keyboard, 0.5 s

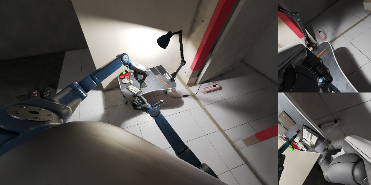R -44 751 624, -62 -38 69, -25 93 28, 0, tips 46 111 135, 41 156 173, 7 57 91, -14 54 83, -31 53 78. L 13 731 764, 7 100 -4, -96 5 -26, 2, tips 20 -56 175, 33 -78 177, 9 -80 177, -14 -61 79, -32 -60 72. Camera 1115, 0 76 65, 100 0 0

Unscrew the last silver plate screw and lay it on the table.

L> a2 s3 q29 x2
